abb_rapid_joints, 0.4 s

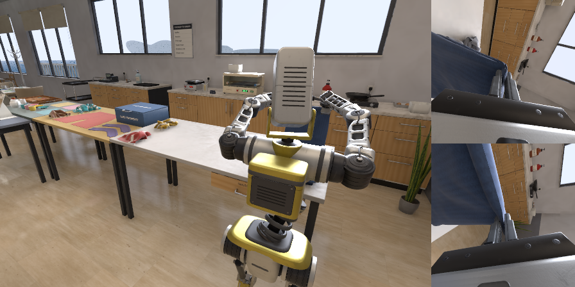R joints 110 4 -106 38 -107 48 -42, 765 -89 1149, 88 -2 -47, 47 -1 88, 8. L joints 112 8 -110 40 -101 44 133, 769 116 1148, 88 -2 -47, 47 -1 88, 8. Torso joints 350. Base. Camera -717 -122 1448, 82 44 -37, 48 -88 1
T_ROB_R: MoveAbsJ [110.5,3.8,-106.3,37.7,-107.1,48.1,-42.3], vmax, fine, tool0;
T_ROB_R: g_MoveTo 8.1;
T_ROB_L: MoveAbsJ [111.7,8.3,-109.6,40.4,-101.5,44.0,133.1], vmax, fine, tool0;
T_ROB_L: g_MoveTo 8.1;
Set_torso [349.7];
Set_base [0.0,0.0,0.0];

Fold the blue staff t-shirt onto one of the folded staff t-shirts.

T_ROB_R: MoveAbsJ [111.5,7.5,-107.7,46.5,-109.1,49.6,-36.6], vmax, fine, tool0;
T_ROB_R: g_MoveTo 6.6;
T_ROB_L: MoveAbsJ [113.6,11.2,-113.3,48.5,-102.3,44.0,139.1], vmax, fine, tool0;
T_ROB_L: g_MoveTo 7.5;
Set_torso [350.5];
